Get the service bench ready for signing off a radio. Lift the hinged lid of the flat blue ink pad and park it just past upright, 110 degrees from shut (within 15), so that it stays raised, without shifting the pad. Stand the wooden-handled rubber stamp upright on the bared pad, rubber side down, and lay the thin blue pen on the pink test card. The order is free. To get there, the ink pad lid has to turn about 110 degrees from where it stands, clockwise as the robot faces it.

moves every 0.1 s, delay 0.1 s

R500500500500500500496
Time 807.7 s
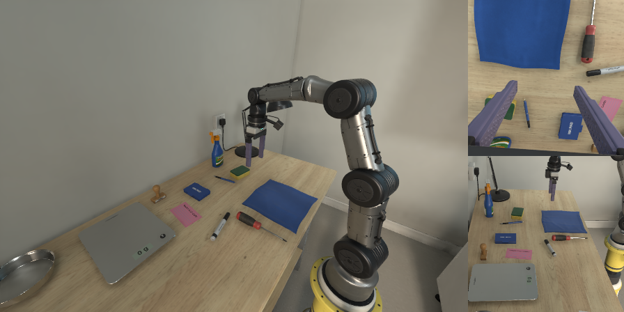C526 R518588413500600500438500421080e558517353

R493502500
R483506500501500499488
R472511500504499498500
R462515501507498496491
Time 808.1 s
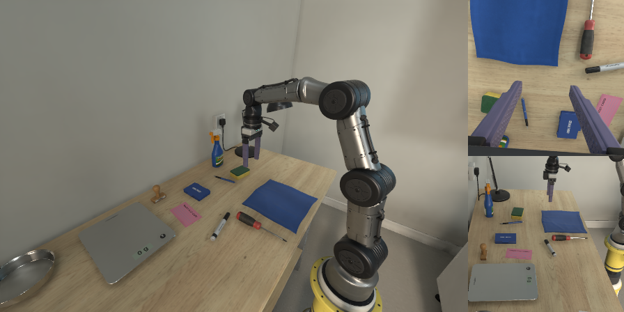C526 R513590413501600501438502421067e556518354

R455518501510497494500
R453519500512496492490
R453518500513496492500
R453518500513496492491
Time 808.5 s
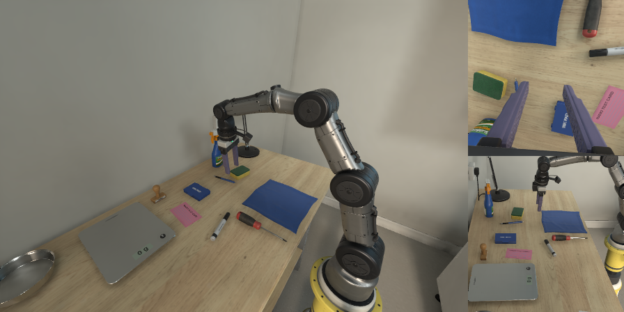C526 R490599413513597520444524420048e539524356

R453518500513496492500
R453518500513496493491
R453518500513496493500
R452519500513496492491
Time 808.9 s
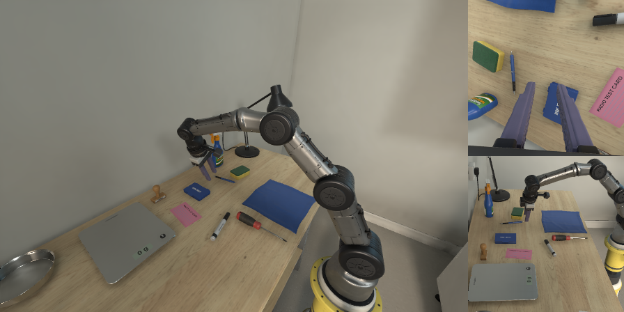C526 R469607413522589540453546424030e519537356

R453520500513496492500
R454522502514496492496
R458525505513496493500
R464529508510497494500
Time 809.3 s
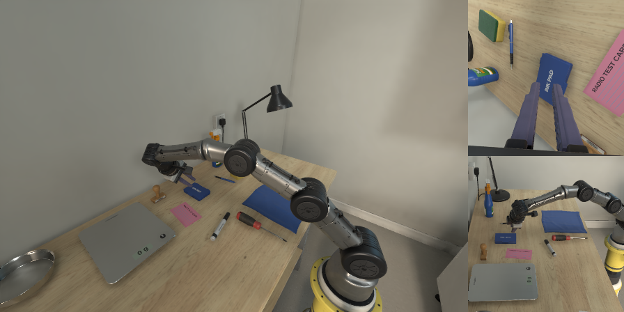C526 R451615414530578556463563432017e503553354

R475527510507498496500
R489523510
R497514508501499500500
R499506504
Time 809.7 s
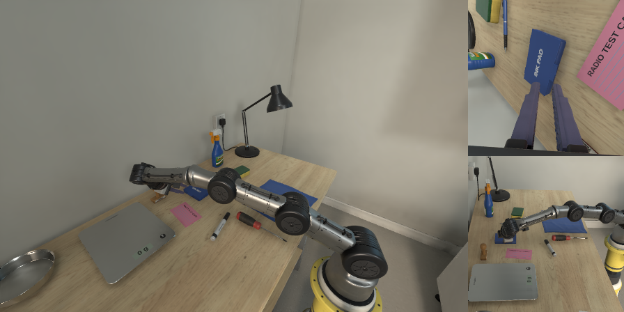C526 R442626418532571563468570437017e491575355

hold
hold
R501501500
R503508502
R505515505
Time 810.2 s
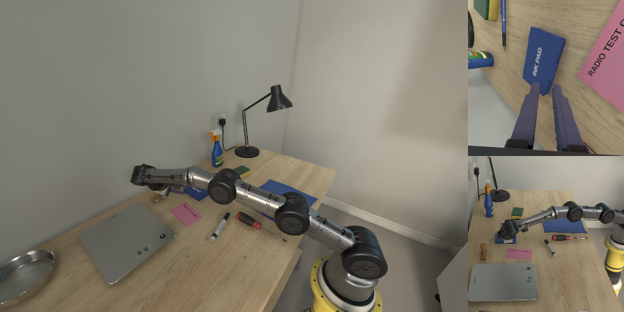C526 R442627418532571563468570436017e491575355

R505517506
R505516506
R506511507
R505505507
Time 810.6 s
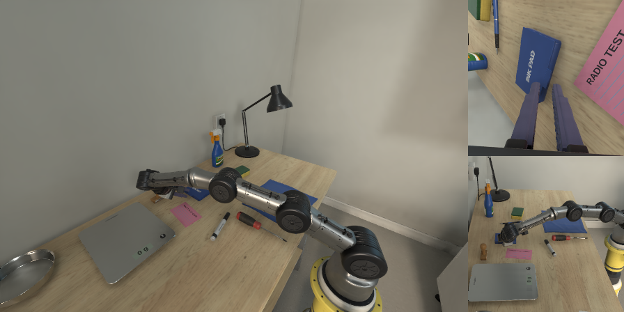C526 R445634420532571563468571437017e492575357

R503501505
R502499503
R502494501
R501490500
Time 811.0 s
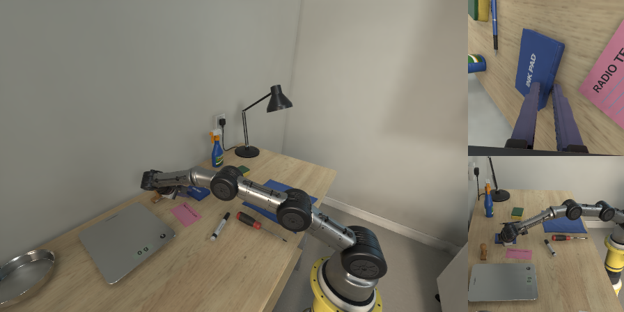C526 R446635423531571563468570437017e493574358

R501486501
R501483502
R502481503
R505479505
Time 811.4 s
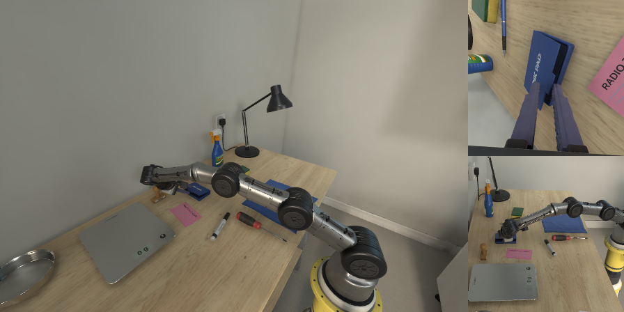C526 R447629423531571563468570436017e494571358

R507479509
R509480512
R511482514
R513484516
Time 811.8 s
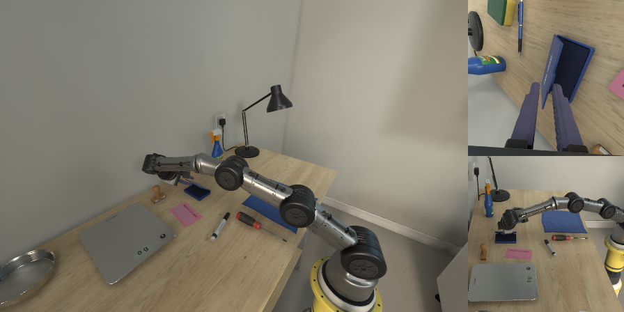C526 R450620427531571563468570436017e497566360

R515488518
R515492518
R515495519
R515498518
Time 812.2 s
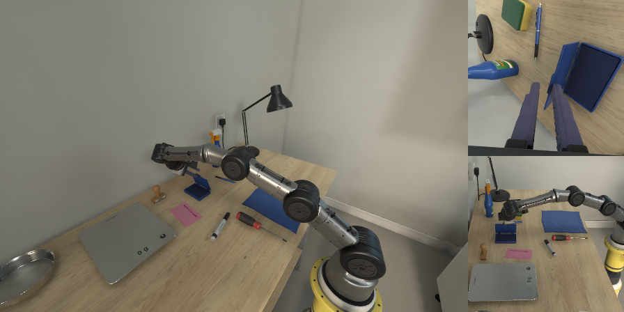C526 R456614435531571563468570436017e501561363

R513500516
R510502513
R507503509
R504502505
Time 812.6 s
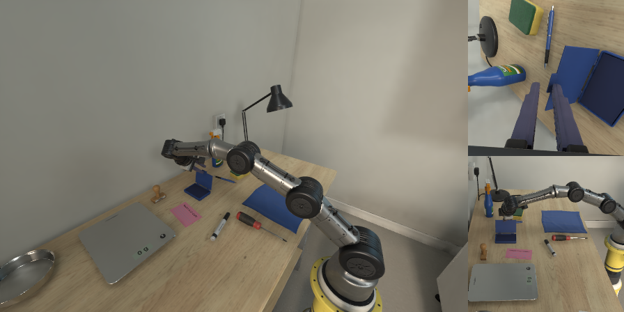C526 R462614442532571563468570436017e505559367

hold
hold
R500501500
hold
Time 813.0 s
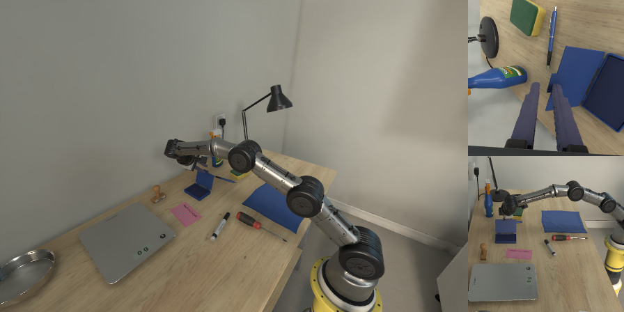C526 R463615443531571563468570436017e505558367

hold
hold
R496494493
R490488485500500502503
R483487480499502507500
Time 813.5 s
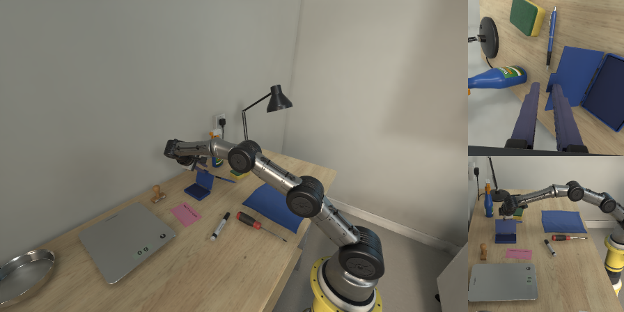C526 R462614442532571563468570436017e505558367

R477490478497503512507
R475493479496503515500
R475496481495504517508
R474499482495504517500
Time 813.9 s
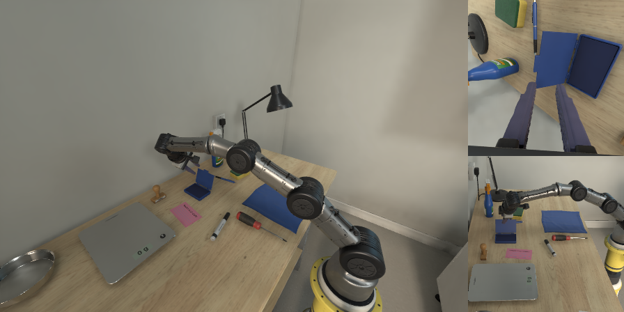C526 R453609433522577559455562435027e504556363

R474500483496504517507
R474502483496504517500
R473503484495503517507
R473502484495503517500
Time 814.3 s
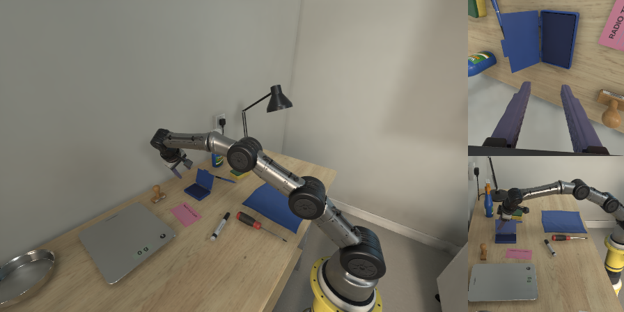C526 R441610425504585553437543435042e505553360

R473502484496504517507
R473504485496504517500
R473505486496503517500
R472506486496503516500
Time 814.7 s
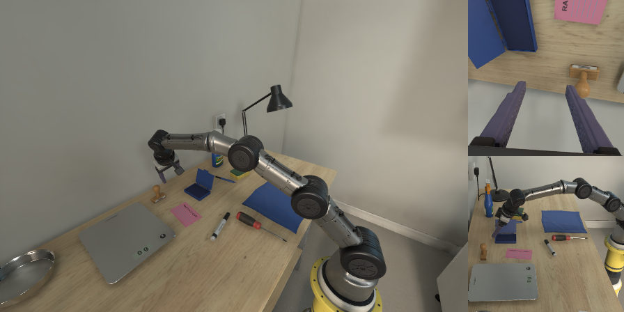C526 R429611418484587548425521437056e506552358

R473508487496503514500
R478509493497502510500
R484510498499500505503
R492507500500500502500
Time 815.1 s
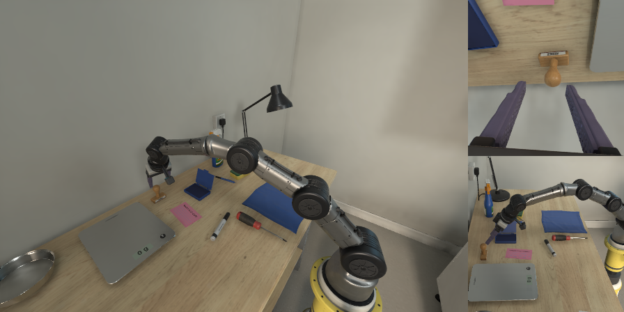C526 R418614413469584544420502440056e504553357

R498502500
hold
R500500500
hold
hold
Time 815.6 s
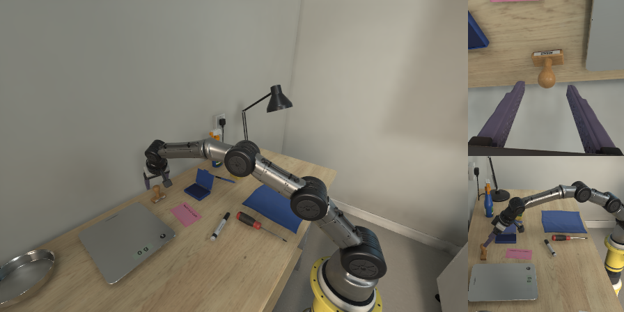C526 R416616413467584544420500440059e503555357

R497507504500502500500
R494515507500504500493
R493519509
R492517509500502500493
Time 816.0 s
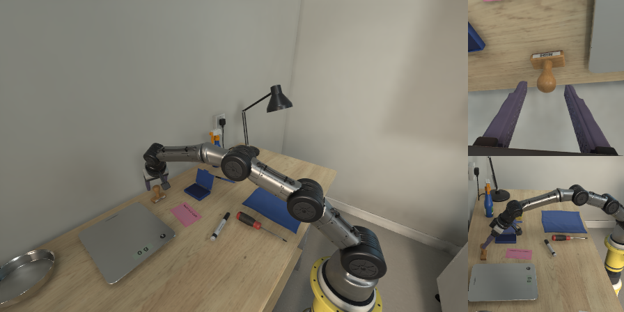C526 R414620415469584545418500443052e501559358

R494515508
R496511506
R497505503
R499501501
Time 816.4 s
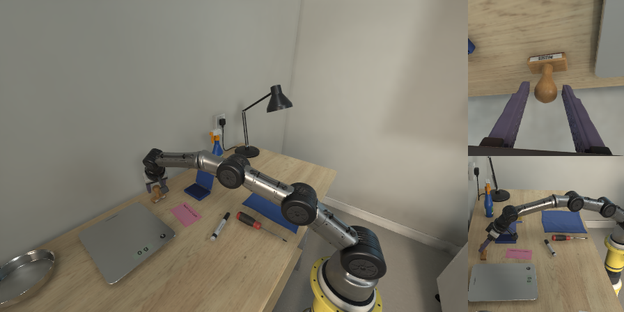C526 R412626418470584545417500444045e497566361

hold
R500500500500500500460
R500501500500500500460
R500500500500500500463
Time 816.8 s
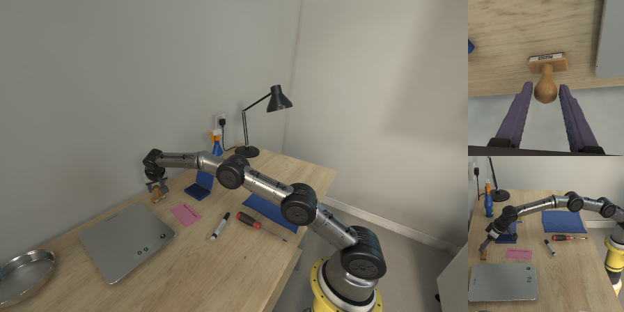C526 R412626418470584545417500444031e497567361

hold
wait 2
R500490500
R501481500500498500500
R507480501500492500500
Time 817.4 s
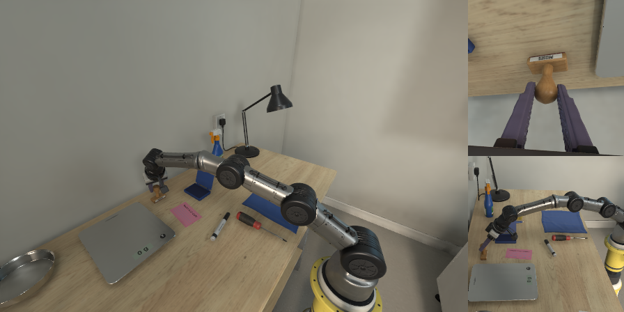C526 R412624418470584545417500444029e497566361

R513485503500486500500
R515488504499483500500
R516492504499482500500
R516495504500482500500
